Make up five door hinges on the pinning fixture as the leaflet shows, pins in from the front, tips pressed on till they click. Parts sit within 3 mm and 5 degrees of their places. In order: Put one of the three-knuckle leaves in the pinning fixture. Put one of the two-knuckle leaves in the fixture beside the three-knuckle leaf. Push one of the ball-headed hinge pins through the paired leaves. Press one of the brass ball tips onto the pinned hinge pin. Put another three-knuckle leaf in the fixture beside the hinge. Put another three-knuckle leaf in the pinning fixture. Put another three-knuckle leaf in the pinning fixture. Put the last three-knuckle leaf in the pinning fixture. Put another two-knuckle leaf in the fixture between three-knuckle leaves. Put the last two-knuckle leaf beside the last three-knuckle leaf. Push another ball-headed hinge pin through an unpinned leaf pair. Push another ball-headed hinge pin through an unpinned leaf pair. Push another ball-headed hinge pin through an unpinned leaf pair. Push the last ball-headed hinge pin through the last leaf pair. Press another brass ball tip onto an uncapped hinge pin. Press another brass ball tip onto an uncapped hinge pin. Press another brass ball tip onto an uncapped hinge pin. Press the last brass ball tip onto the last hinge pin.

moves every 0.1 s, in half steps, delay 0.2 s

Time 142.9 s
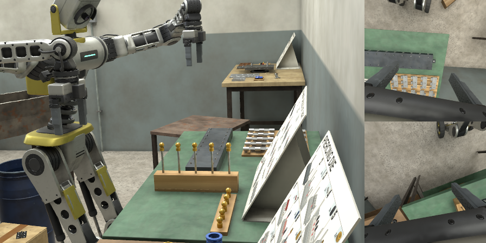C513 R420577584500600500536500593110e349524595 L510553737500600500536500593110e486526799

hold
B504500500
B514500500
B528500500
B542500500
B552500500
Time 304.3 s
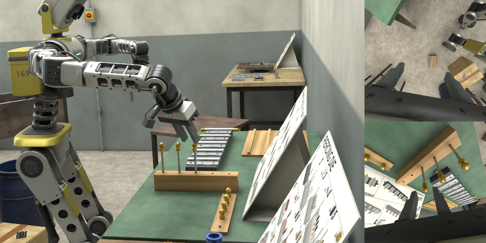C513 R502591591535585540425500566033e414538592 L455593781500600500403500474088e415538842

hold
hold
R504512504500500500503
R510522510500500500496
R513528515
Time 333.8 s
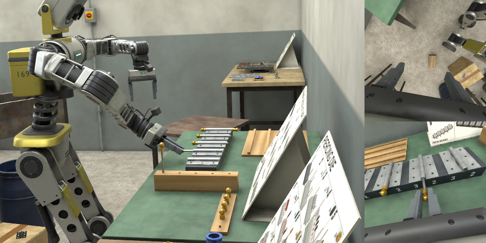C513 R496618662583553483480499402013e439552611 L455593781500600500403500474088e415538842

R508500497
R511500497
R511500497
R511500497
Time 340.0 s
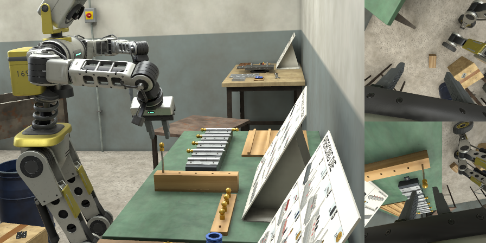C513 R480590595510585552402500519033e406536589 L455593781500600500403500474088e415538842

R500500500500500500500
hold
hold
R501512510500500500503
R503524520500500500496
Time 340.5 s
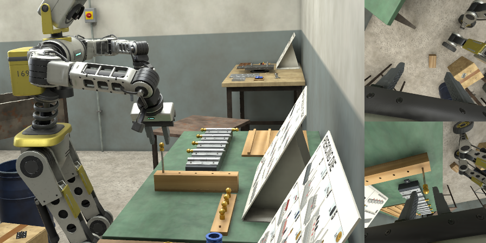C513 R480591595511585552402500520033e406536589 L455593781500600500403500474088e415538842

R503528523
R502526521
R501516513
hold
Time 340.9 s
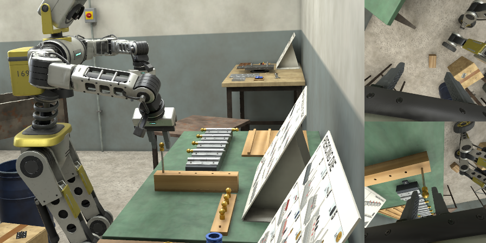C513 R481597599510585552402500520029e406537589 L455593781500600500403500474088e415538842

hold
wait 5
R500500497500500500493
R500500497500500500471
hold
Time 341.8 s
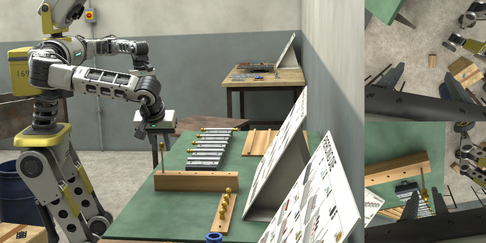C513 R481597600511585552402500520029e406537589 L455593781500600500403500474088e415538842

hold
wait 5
R501492499
R501482499
R500470500
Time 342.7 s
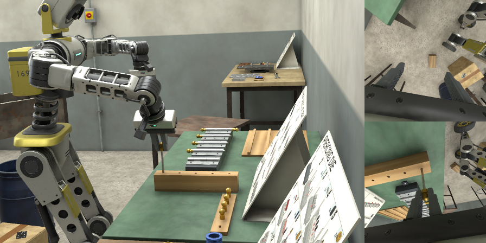C513 R481597599510585552402500520013e406537589 L455593781500600500403500474088e415538842

R500464500
R500460500
R500460500e499484499 Le501500501
R500462500
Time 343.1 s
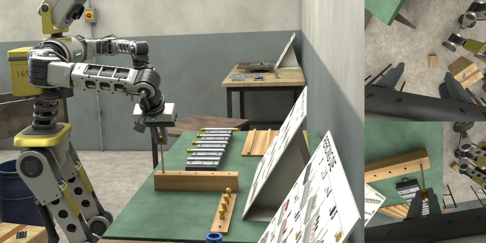C513 R481589599510585552402500520013e405536589 L455593781500600500403500474088e415538842

R499462501
R497458506500498500500
R497456511497496497500
R499470518489490492500
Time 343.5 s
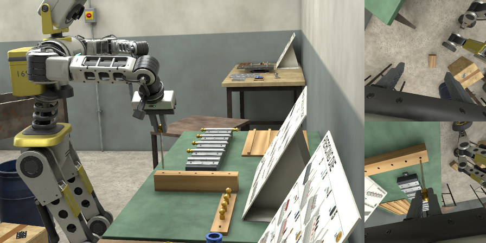C513 R480581600510585552402500519013e405533589 L455593781500600500403500474088e415538842

R496490524483484489500
R495500528480482486500
R495502528479482485500
R495504528479480485500
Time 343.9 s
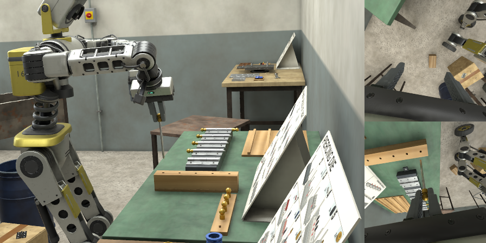C513 R480577605512590543401510509013e401533588 L455593781500600500403500474088e415538842

R495504528479480485500
R493504530477482486500
R493502530477482486500
R496502530479480485500
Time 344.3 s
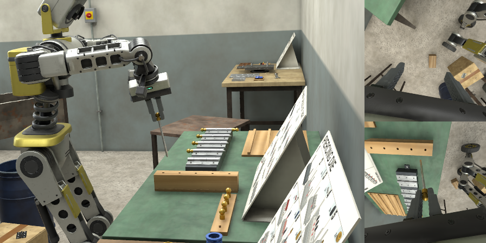C513 R479578610517594531402520493013e397533587 L455593781500600500403500474088e415538842

R496500530479480485500
R496502530477480486500
R496502530477480483500
R495506528477482483500
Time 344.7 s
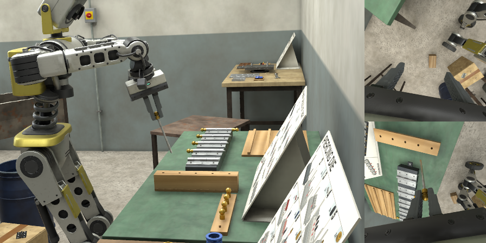C513 R477578617524595517407528475013e395533587 L455593781500600500403500474088e415538842

R493512524479482485500
R493524518477480486500
R492534514477480486500
R492536514477482486500
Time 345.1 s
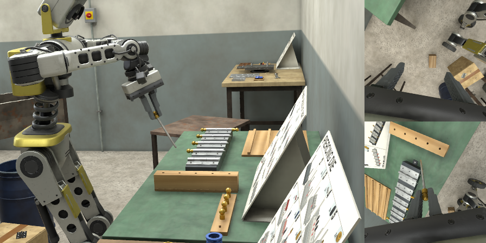C513 R476581623536593503418533454013e394534586 L455593781500600500403500474088e415538842

R492536514479482485500
R493534516479480485500
R493532516477480486500
R492532514477480486500
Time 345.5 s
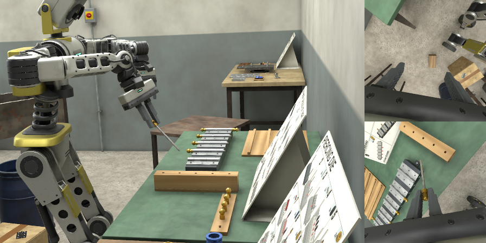C513 R475588626545589495428533439013e392536586 L455593781500600500403500474088e415538842

R492534514477480483500
R492534514477482483500
R493532516477482486500
R494532517477480486500
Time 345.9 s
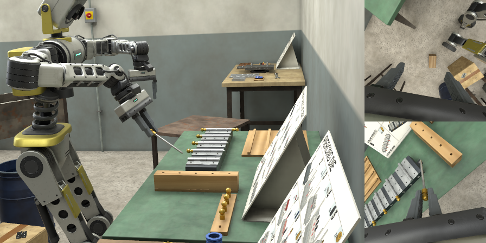C513 R473597630558580486443527422013e392537586 L455593781500600500403500474088e415538842

R493532516479480485500
R492532517477480483500
R492532517476480485500e531510505
R493534518477482486500e535512507
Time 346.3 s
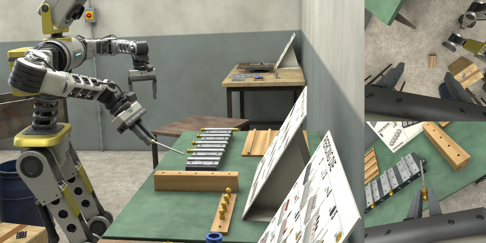C513 R471603633567572483457520412013e396540587 L455593781500600500403500474088e415538842

R494534520479482485500
R493540524480482486500
R495542525482484487500e538540515
R493538524487488490500
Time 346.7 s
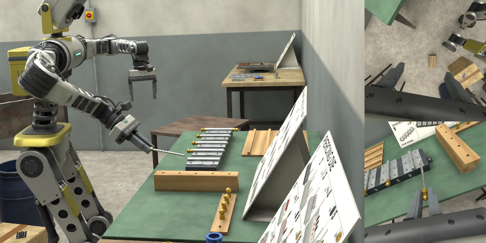C513 R470612638578559482473506404013e404544589 L455593781500600500403500474088e415538842

R493530518490492493500
R496516510
R500506503499498499500
hold
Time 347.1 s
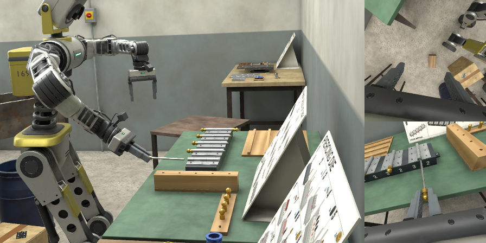C513 R468619642583554483480500402013e410551592 L455593781500600500403500474088e415538842

hold
hold
R503498500
R504498499500500497500
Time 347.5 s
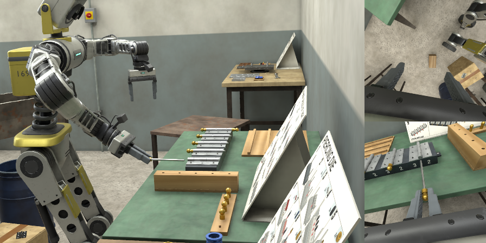C513 R468619642583553483480500402013e410551592 L455593781500600500403500474088e415538842

R507500499499502496500
R510500499
R510498499
R510500499
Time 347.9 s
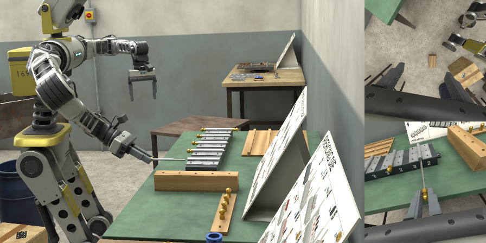C513 R470619642584552482479500402013e411551592 L455593781500600500403500474088e415538842

R511500497
R511500497
R511500497
R511500497
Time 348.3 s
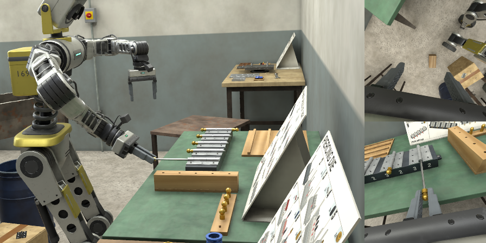C513 R472619641584552482480500402013e411551592 L455593781500600500403500474088e415538842

R511500497
R511500497
R511498497
R511500497
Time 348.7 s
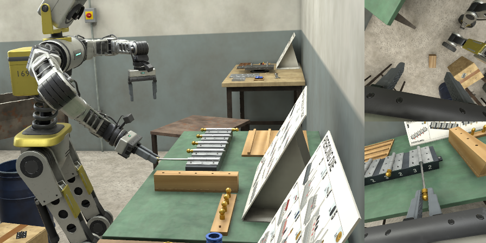C513 R475619641584552483480500402013e412551592 L455593781500600500403500474088e415538842

R511500497
R510500499
R510500499
R511500497
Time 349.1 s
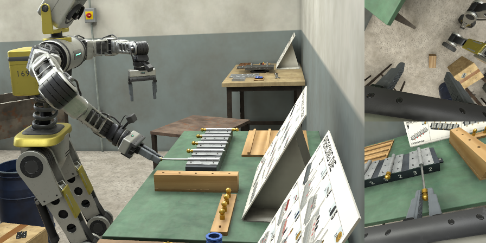C513 R477619640584552482480500402013e412551593 L455593781500600500403500474088e415538842

R510500496
R510500496
R511500497
R511500497
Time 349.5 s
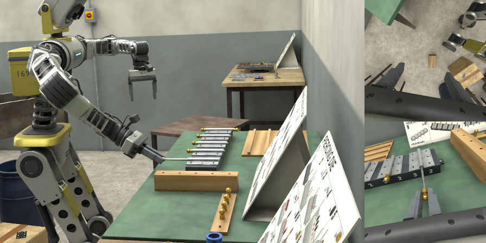C513 R480619639584552483480500402013e413550593 L455593781500600500403500474088e415538842

R510500499
R510500499
R510500499
R511500497
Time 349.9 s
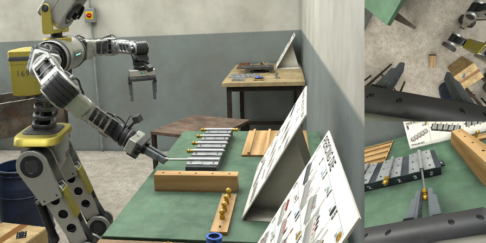C513 R482619639584552482480500402013e414550593 L455593781500600500403500474088e415538842

R511500497
R511500497
R511500497
R511498497
